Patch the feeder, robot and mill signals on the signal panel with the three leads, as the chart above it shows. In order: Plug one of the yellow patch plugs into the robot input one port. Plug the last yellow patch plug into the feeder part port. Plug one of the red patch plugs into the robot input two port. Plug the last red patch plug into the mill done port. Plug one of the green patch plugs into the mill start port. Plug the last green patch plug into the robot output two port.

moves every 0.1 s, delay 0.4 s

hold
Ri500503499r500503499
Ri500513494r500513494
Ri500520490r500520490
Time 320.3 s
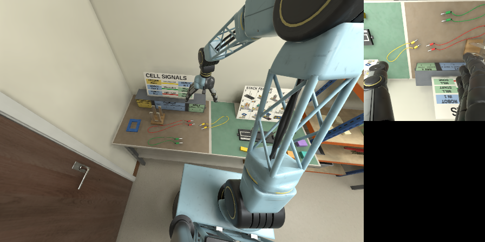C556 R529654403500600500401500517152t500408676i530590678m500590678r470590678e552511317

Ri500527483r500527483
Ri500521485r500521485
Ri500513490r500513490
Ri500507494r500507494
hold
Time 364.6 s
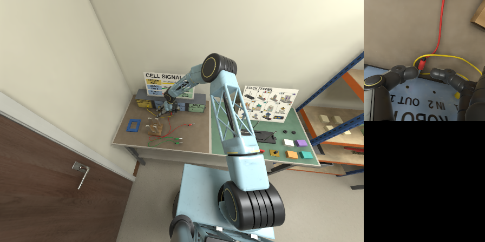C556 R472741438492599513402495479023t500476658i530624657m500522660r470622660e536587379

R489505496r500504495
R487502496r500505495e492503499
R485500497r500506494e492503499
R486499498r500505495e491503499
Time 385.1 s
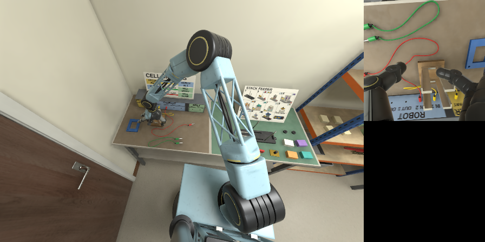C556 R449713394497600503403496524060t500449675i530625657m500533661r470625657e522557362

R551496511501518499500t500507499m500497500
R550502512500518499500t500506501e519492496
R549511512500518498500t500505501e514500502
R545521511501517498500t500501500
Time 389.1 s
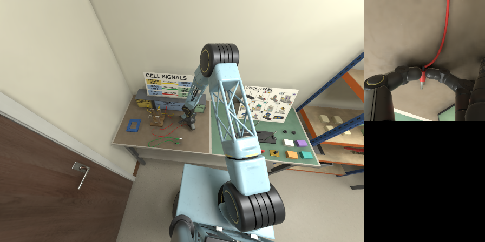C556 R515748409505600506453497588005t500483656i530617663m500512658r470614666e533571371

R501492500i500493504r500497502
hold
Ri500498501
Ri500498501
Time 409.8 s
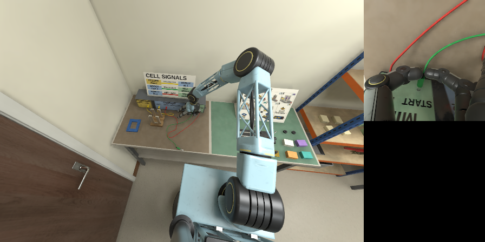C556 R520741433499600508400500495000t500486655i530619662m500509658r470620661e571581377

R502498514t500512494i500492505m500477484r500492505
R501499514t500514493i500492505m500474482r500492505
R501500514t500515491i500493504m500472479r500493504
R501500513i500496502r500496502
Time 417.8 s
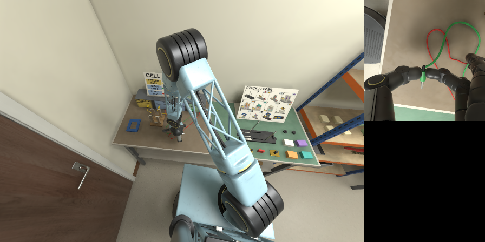C556 R491733379504599510471491595005t500483656i530595676m500511659r470595676e499552347

R502501537502473502500e548513524
R502501536502472503500e554516524
R504502536502473503500e558519524
R504504533501475503500e556524521
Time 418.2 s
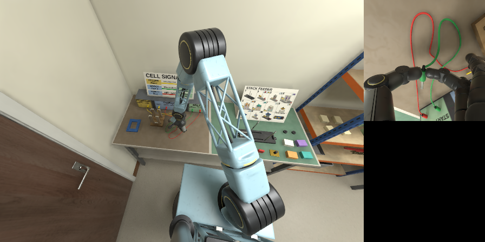C556 R492733397497599515432487572005t500483656i530595676m500511659r470595676e515555357

R503506532501476503500e554528520
R503509531501477503500e555535519
R504509530501481503500e551536516
R504509527500486503500e541535513
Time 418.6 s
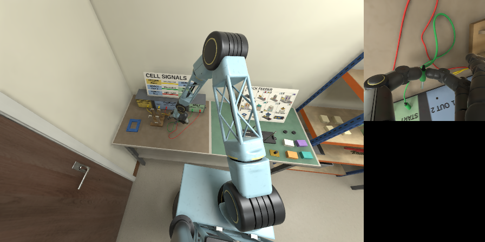C556 R493734412489598515410484541005t500483657i530595676m500511659r470595676e536561367

R503507523500492502500e526527509
R503507518e514519506
R502504510
R501501504
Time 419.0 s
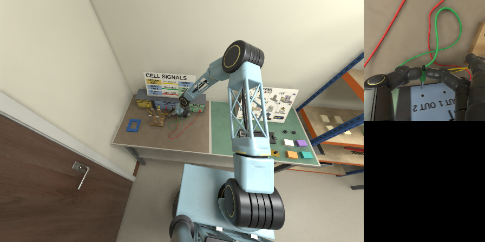C556 R494736425482598511402481510005t500483657i530595676m500511659r470595676e558574375

R500500500
R500500499501500500500
hold
hold
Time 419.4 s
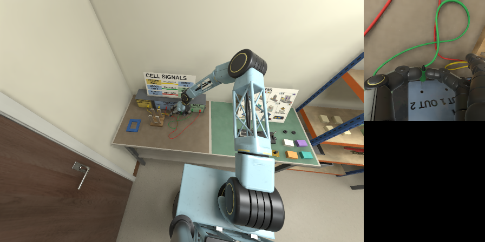C556 R495739432480598509402479502005t500483657i530595676m500511659r470595676e566583378

R500501503499500500500
R499502506
R499502507499500500500
R499500506
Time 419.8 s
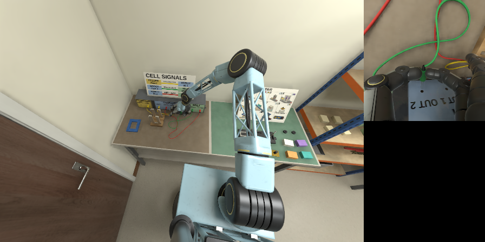C556 R495739432479597510402479502005t500483657i530595676m500511659r470595676e565583378

R500499506
R501500507
R501500509500499500500
R501500510500498500500
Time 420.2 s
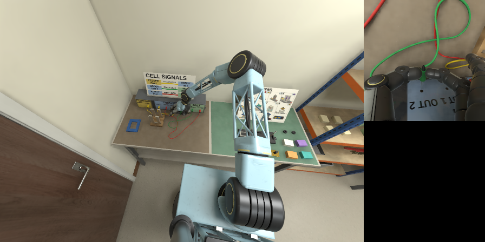C556 R495740434480598508402479502005t500483657i530595676m500511659r470595676e566585379

R501500510
R500500509500499500500
R500500507
R500500504
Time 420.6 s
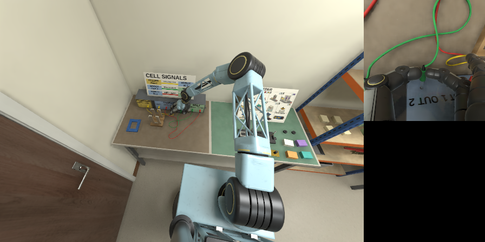C556 R495740437480598508402479502005t500483657i530595676m500511659r470595676e567587379

hold
hold
Rt500514492m500477485
Rt500506497m500489495
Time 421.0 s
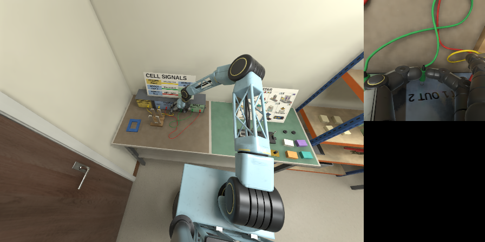C556 R495740440480598507402480501005t500483657i530595676m500511659r470595676e568590380

Rt500499500m500499500
Rm500500499
Rm500500499
Rt500499500m500500499
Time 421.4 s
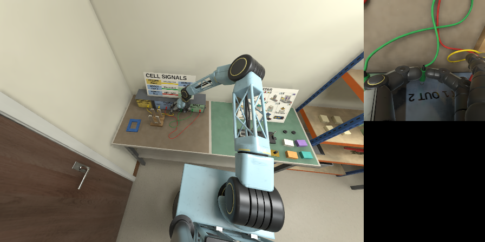C556 R495740441480598508402479501005t500483657i530595676m500511659r470595676e568590380

Rt500498500m500501500
Rt500494500i500507497m500506500r500507497
Rt500494501i500516491m500507500r500513494
Rt500497501i500517490r500518490
Rt500500501i500516490m500502500r500523484
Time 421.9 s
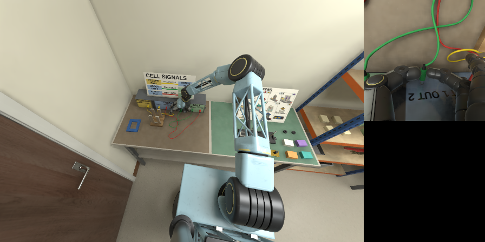C556 R495740441480598508402479500009t500481657i530595676m500514660r470595676e568590380

R499500497500499500500i500512491r500519485
R498501494500498500500t500503500i500512491r500515486
R498501490500497500500t500502500r500505496
R498501488501497500500t500505498i500501499m500494497r500497503
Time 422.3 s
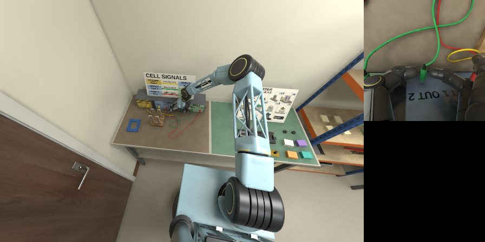C556 R495740441480598508402479500020t500476657i530608669m500520660r470607670e568590380

R499500490501498500500t500502500i500500499m500498500r500498502
R499499494500498500500t500504500i500501499m500496501
Rt500503501m500497502
R500500499t500503501m500496501
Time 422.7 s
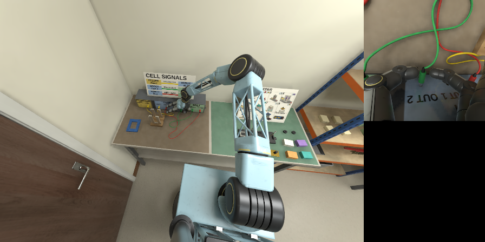C556 R495740439479598507402479498019t500478658i530624657m500520660r470627654e568589380

Rt500504498i500497503m500492496r500497503
Rt500510494i500493506m500484490r500493506
Rt500513492i500493506m500479487r500493506
R500500501t500510495i500492506m500486492r500492506
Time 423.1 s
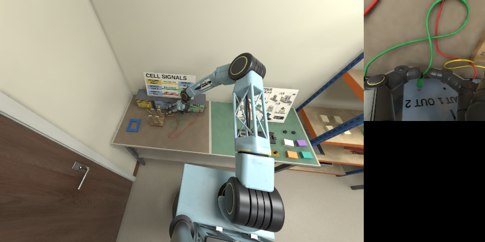C556 R494740436479598507402479495011t500482658i530625657m500516660r470625657e568588379

R500500505t500506498i500492506m500492497r500492506
R501500508t500504499i500492506m500495499r500492506
R501499511t500502500i500493505m500498500r500492505
R500499513t500501501i500499501m500499501r500497502
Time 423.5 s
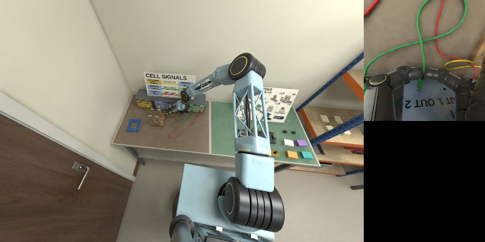C556 R494741436479598507402479495000t500487655i530619662m500508656r470619661e568588379

R500500515t500502500i500503498r500503498
R501501517i500505496r500506496
R500501518i500506496r500506496
R500502514i500504497r500504497
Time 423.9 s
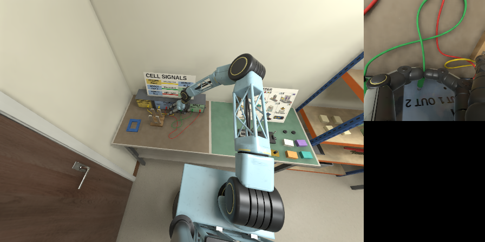C556 R494740437479598507402480495000t500487656i530610668m500509657r470610668e568589380

R499501514r500503498
Ri500502498
Ri500501499r500501499
hold
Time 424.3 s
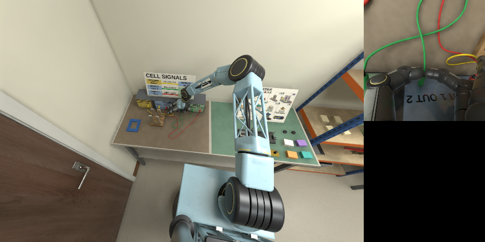C556 R495740440479598507402480495000t500487656i530614666m500510658r470614666e569591381

R498501509t500501500m500498499r500501499
R498501506t500498501i500503498m500502501r500504497
R498501503t500492501i500506495m500509501r500507495
R498501502t500490502i500506495m500511502r500507494
R499501501t500490502m500510501
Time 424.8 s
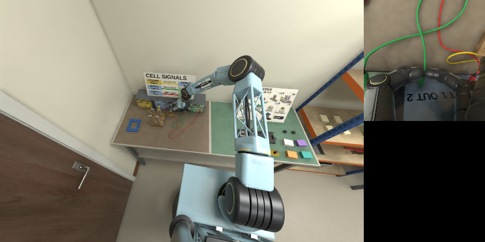C556 R495740441479598507402480495000t500487656i530617663m500510658r470616664e569591381

Rt500492502i500504496m500505500
R500496496i500502498m500501500
R499485490t500499500
R499475484t500501500i500503497e503475492
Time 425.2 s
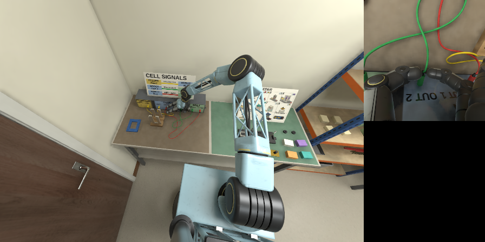C556 R494740440479598508402480495012t500482656i530621660m500517659r470622659e568590380

R498470477499500498500e499467489
R498468471498500495500e492462487
R497463465497499493500t500501500
R497459461497499493500
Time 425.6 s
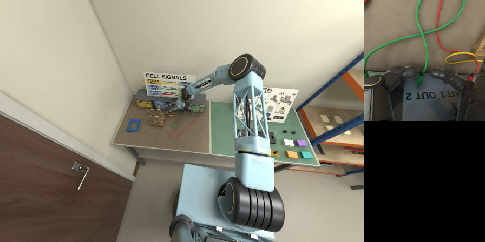C556 R494738439479598507402479495024t500475658i530622659m500522660r470624657e569588379

R497457461497500492500
R496458462496500492500
R494461463496500492500
R495467466496500493500
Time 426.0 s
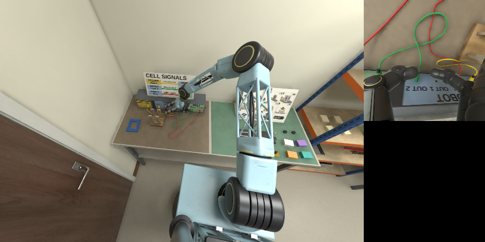C556 R494725428484599506401485495022t500476658i530622659m500521660r470625657e566572374

R496475474497500495500
R498484483498500496500
R500493492
hold
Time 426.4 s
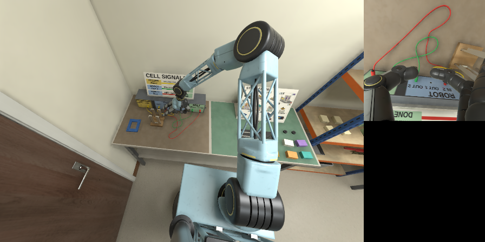C556 R492708412495600503400495495022t500476658i530622659m500521660r470625657e559553364

hold
hold
hold
hold
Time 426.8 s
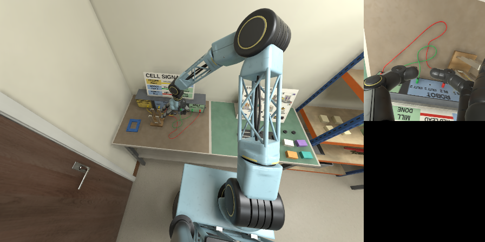C556 R491700404500600501400500495022t500476658i530622659m500521660r470625657e556546359

hold
hold
hold
hold
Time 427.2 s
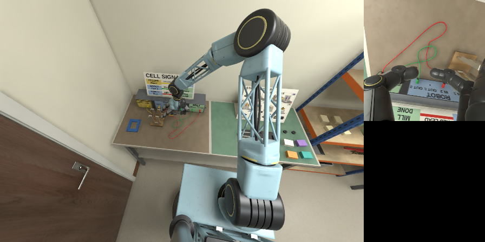C556 R491700404500600500400500495022t500476658i530622659m500521660r470625657e556546359

hold
hold
hold
hold
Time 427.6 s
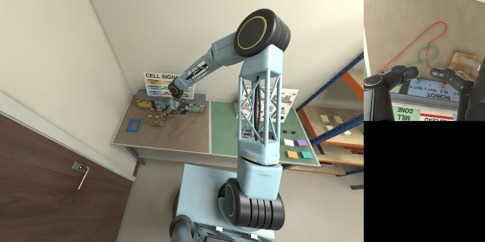C556 R491700404500600500400500495022t500476658i530622659m500521660r470625657e556546359

hold
hold
hold
hold
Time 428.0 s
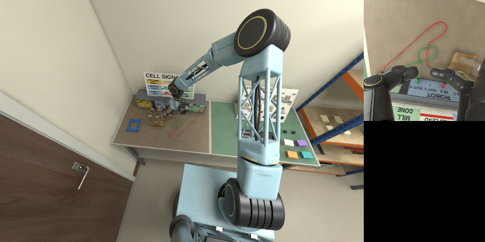C556 R491700404500600500400500495022t500476658i530622659m500521660r470625657e556546359

done
